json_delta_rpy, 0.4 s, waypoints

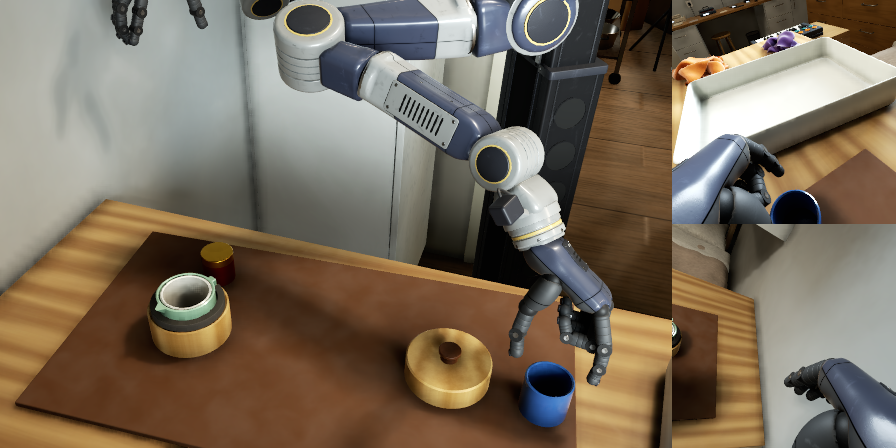R 555 10 310, 2 7 -100, 90 44 5, 96, tips 15 -12 123, 21 106 124, 4 106 125, -13 107 122, -28 104 102. L 195 577 90, 27 29 -92, 74 -67 1, 49, tips 15 -3 124, 15 -90 126, 6 -44 75, -10 -40 66, -22 -39 60. Camera 583 1025 676, -22 -78 -59, -96 27 0

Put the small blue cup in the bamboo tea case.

{"right": {"position": {"x": 0.0, "y": 0.2, "z": 0.0}, "rotation": {"roll": 0.1, "pitch": -0.1, "yaw": 0.0}}, "left": {"position": {"x": 0.7, "y": 0.3, "z": -25.6}, "rotation": {"roll": 0.6, "pitch": 0.4, "yaw": 0.0}, "grip": 0.50, "thumb": {"thumb_x": -0.1, "thumb_y": 0.0, "thumb_z": 0.0}, "index": {"index_x": 0.0, "index_y": -0.2, "index_z": 0.0}, "middle": {"middle_x": 0.0, "middle_y": 0.2, "middle_z": -0.3}, "ring": {"ring_x": -0.1, "ring_y": -0.1, "ring_z": -0.4}, "little": {"little_x": 0.2, "little_y": 0.0, "little_z": -0.6}}}
